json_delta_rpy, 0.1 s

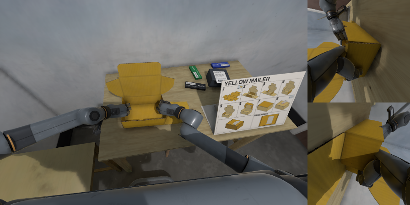R 544 -109 54, 90 -1 -44, 1 100 0, 0, tips 16 41 107, 25 56 107, 6 45 63, -14 43 57. L 528 130 42, 67 0 -74, 0 100 1, 3, tips 16 -40 122, 25 -59 123, 6 -59 124, -14 -60 120. Base. Head -6 54. Camera 120 -6 664, 58 -6 -81, -10 -99 0

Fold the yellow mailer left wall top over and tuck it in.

{"left": {"position": {"x": -0.6, "y": 0.5, "z": -1.3}, "grip": 0.00, "thumb": {"thumb_x": -0.6, "thumb_y": 5.2, "thumb_z": 3.7}, "index": {"index_x": 0.0, "index_y": -2.7, "index_z": 1.3}, "middle": {"middle_x": 0.0, "middle_y": -2.4, "middle_z": 0.5}}}
